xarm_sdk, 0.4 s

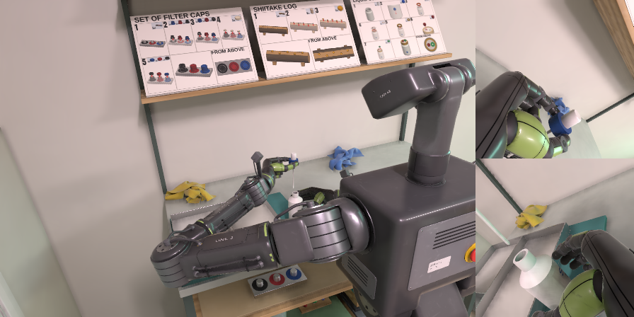R 454 56 83, 0 94 -35, 100 0 0, 74, tips 15 3 124, 21 91 125, 4 92 125, -12 92 121, -28 93 108. L 460 73 260, 12 -99 -3, -99 -12 2, 14, tips 15 -26 124, 15 -66 125, 6 -45 63, -10 -43 56, -22 -41 51. Base. Camera -378 480 699, 88 -23 -41, -29 -95 -9
right.set_servo_cartesian([453.6, 55.5, 82.6, -179.7, -69.8, 89.9])
right.set_gripper_position(653)
right.move_thumb(14.8, 2.9, 124.0)
right.move_index(20.7, 91.2, 125.1)
right.move_middle(4.1, 92.1, 125.1)
right.move_ring(-12.1, 91.8, 121.5)
right.move_little(-27.5, 92.7, 107.8)
left.set_servo_cartesian([459.6, 73.4, 259.9, 139.3, -87.9, -42.6])
left.set_gripper_position(123)
left.move_thumb(14.7, -26.3, 124.2)
left.move_index(15.4, -65.8, 125.4)
left.move_middle(6.5, -44.7, 63.1)
left.move_ring(-10.5, -43.2, 55.8)
left.move_little(-21.8, -41.4, 50.9)
base.move(0.0, 0.0, 0.0)

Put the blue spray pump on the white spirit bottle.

right.set_servo_cartesian([452.8, 60.8, 81.4, -179.7, -70.0, 89.8])
right.set_gripper_position(646)
right.move_thumb(15.3, 2.5, 125.0)
right.move_index(20.8, 91.7, 125.1)
right.move_middle(4.1, 90.7, 125.1)
right.move_ring(-12.2, 91.6, 121.5)
right.move_little(-27.2, 91.0, 108.7)
left.set_servo_cartesian([453.8, 72.3, 259.0, -39.7, -89.2, 134.8])
left.set_gripper_position(0)
left.move_thumb(17.1, -43.7, 119.6)
left.move_index(18.1, -49.3, 120.8)
left.move_ring(-10.2, -42.7, 55.9)
left.move_little(-21.1, -40.6, 51.7)
base.move(0.0, -0.1, 0.0)
